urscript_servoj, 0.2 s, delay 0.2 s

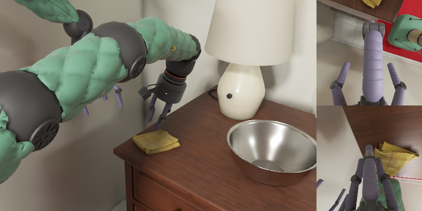R joints -8 72 1 42 -3 75 -11, 685 -15 931, -16 27 -95, 34 -89 -31, 31. L joints -5 31 17 86 -11 41 -33, 587 102 978, 9 -23 -97, -71 -70 10, 102. Torso joints 247. Camera 58 -523 1413, 69 55 -47, 63 -78 1
servoj([-0.1383, 1.2545, 0.0160, 0.7251, -0.0549, 1.3153, -0.1910]) # right
rq_move(178) # right
servoj([-0.0792, 0.5345, 0.3013, 1.5083, -0.1946, 0.7228, -0.5747]) # left
rq_move(0) # left
set_torso([0.247])

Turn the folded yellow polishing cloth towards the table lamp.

servoj([-0.1333, 1.2725, 0.0226, 0.7188, -0.0543, 1.2973, -0.2143]) # right
